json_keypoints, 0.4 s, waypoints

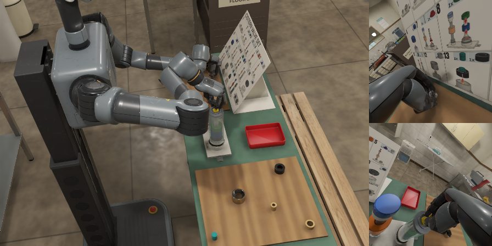R 479 -8 234, 3 0 -100, 93 -36 3, 0, tips 17 37 123, 24 54 124, 6 53 124, -14 43 56. L 551 437 19, 0 0 -100, -52 -86 0, 9, tips 16 -32 123, 25 -61 125, 6 -54 125, -13 -41 67. Base. Camera 283 -1166 1310, 4 71 -70, 99 -14 -8
{"right": {"points": [476.0, -8.2, 353.9, 469.9, -4.7, 233.6, 488.6, -11.9, 234.2], "thumb": [17.3, 37.4, 122.9], "index": [24.1, 54.1, 124.4], "middle": [5.6, 52.8, 124.0], "ring": [-13.6, 43.0, 56.4]}, "left": {"points": [551.2, 436.5, 138.6, 543.7, 424.3, 18.6, 558.8, 449.4, 18.7], "thumb": [16.4, -31.6, 123.3], "index": [24.7, -60.8, 124.6], "middle": [5.6, -54.1, 124.8], "ring": [-13.1, -40.7, 67.1]}, "base": [0.0, 0.0, 0.000]}

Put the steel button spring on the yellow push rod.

{"right": {"points": [476.1, -8.4, 352.8, 468.0, -4.1, 232.6, 490.4, -12.8, 233.2], "thumb": [17.2, 34.4, 123.3], "index": [24.1, 56.2, 124.5], "middle": [5.6, 55.5, 124.3], "ring": [-13.5, 43.0, 56.5]}, "left": {"points": [551.0, 430.8, 193.7, 544.9, 422.8, 73.7, 556.7, 438.9, 73.7], "thumb": [17.6, -41.0, 121.0], "index": [24.7, -54.6, 123.5], "middle": [5.6, -51.4, 122.6], "ring": [-13.2, -40.8, 63.0]}}
